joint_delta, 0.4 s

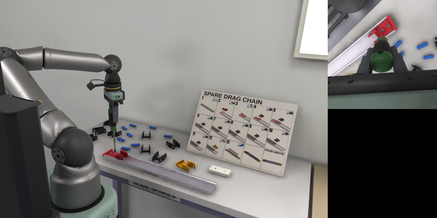R joints -90 58 -105 126 -125 -82 -4, 379 120 190, 0 0 -100, 56 83 0, 32. Torso joints 530. Base. Camera -469 -567 603, 83 45 -32, 48 -88 2

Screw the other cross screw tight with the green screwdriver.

R501501503502502502499491 B500500500
